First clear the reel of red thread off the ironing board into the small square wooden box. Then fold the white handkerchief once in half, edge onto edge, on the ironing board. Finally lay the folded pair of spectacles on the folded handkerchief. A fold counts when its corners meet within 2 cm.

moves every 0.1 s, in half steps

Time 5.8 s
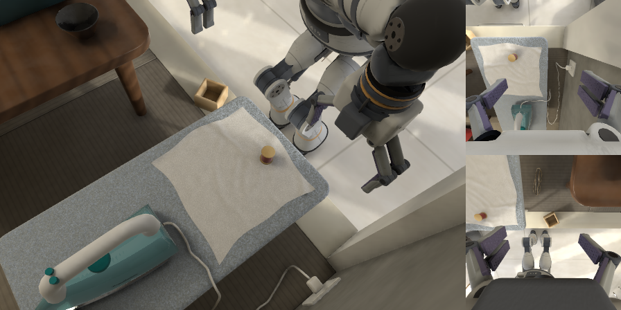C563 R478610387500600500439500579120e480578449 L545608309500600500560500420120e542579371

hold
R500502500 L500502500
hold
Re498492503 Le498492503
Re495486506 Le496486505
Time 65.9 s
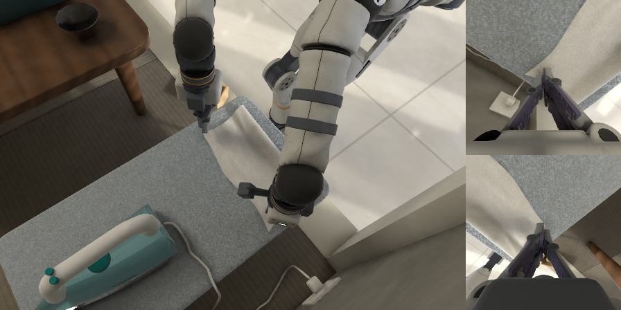C563 R488656352503600495401504512000e492588421 L528664300502600509522490597001e543574351

L495500483515500497500
L497504485514500498500
L497506485514500498500
L497508488511500499500
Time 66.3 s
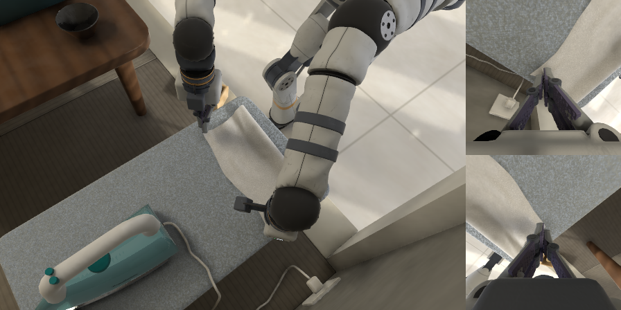C563 R488656352503600494401504512000e492588421 L527664297504598520521480596001e548583343

L500508490508500499500
hold
hold
L498500499500500500500
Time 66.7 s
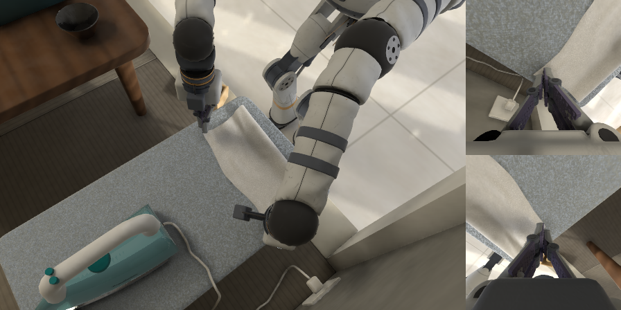C563 R488656352503600495401504512000e492588421 L527665295505597524521476595001e551587340

hold
hold
hold
L498502499
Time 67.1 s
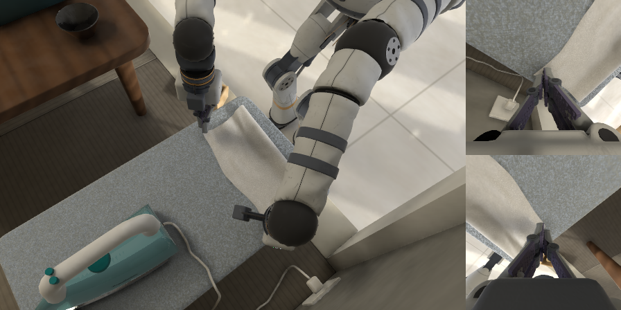C563 R488656352503600495401504512000e492588421 L527665295505597524521476595001e551588340

L498502496
L499502494
L499502494
hold
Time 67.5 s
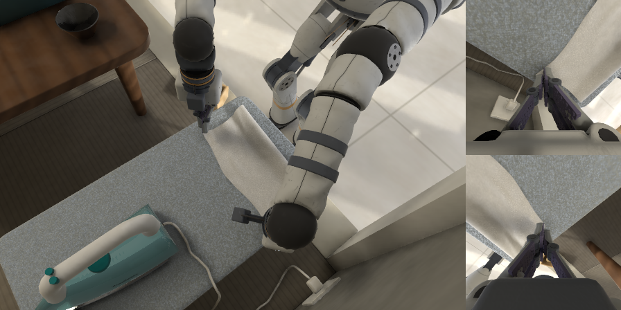C563 R488656352503600495401504512000e492588421 L527665294505597524521476595001e552590338

L500500500500500500515
hold
L500500500
hold
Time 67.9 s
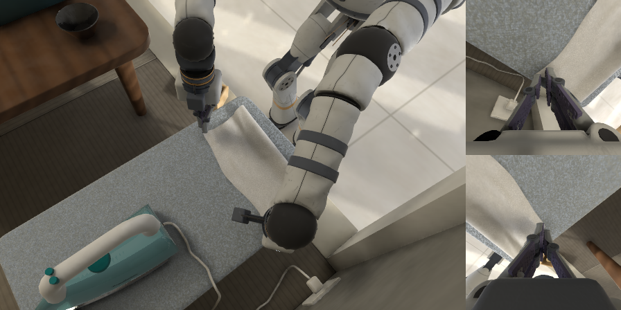C563 R488656352503600495401504512000e492588421 L527665294505597524521476595015e552590338

hold
hold
L500500500
L500488497
